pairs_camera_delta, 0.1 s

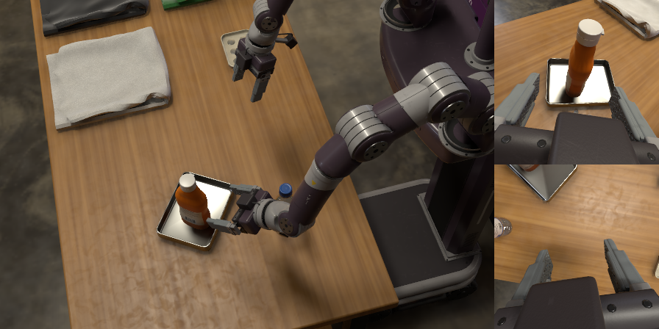R 0 -195 1764, -21 65 73, -57 -69 45, 70. L -53 100 1686, -71 -8 70, 51 -74 44, 94. Camera 1668, -5 -53 -85

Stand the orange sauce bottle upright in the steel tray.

R: position x=+0 y=+0 z=+0 | L: position x=+14 y=+1 z=-26 rotation rx=-0.3 ry=-0.3 rz=-1.5
